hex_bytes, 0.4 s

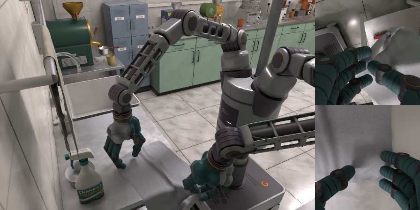R -153 790 820, 0 100 2, -82 1 -57, 56, tips 0 -43 232, 37 41 234, 0 41 235, -37 41 234. L 171 785 622, -13 95 27, -98 -8 -19, 0, tips 0 15 231, 37 -3 232, 0 -13 236, -37 1 232. Camera 1695, 0 52 86, 100 0 0

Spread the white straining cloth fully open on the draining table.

83F8068B58058117E4B8B8008008008008008008008008008008008008057F17F97FF8007FDFFF800800800800800800800800800800800800
